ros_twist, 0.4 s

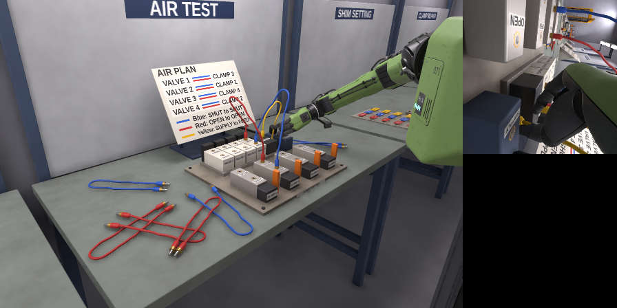R 411 -609 941, 82 -23 -52, 28 96 2, 3, tips 20 31 125, 21 64 125, 6 33 91, -12 68 122. Base. Camera 358 613 1361, 18 -90 -39, -98 -20 0

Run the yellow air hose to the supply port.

twist: {linear: {x: 0.009, y: -0.001, z: 0.001}, angular: {x: 0.00, y: 0.00, z: -0.03}}
gripper: {position: 0.003}
thumb: {thumb_x: 0.000, thumb_y: 0.000, thumb_z: 0.000}
index: {index_x: 0.000, index_y: 0.000, index_z: 0.000}
middle: {middle_x: 0.000, middle_y: 0.000, middle_z: 0.000}
ring: {ring_x: 0.000, ring_y: 0.000, ring_z: 0.000}
cmd_vel: {linear: {x: 0.000, y: 0.000}, angular: {z: 0.000}}
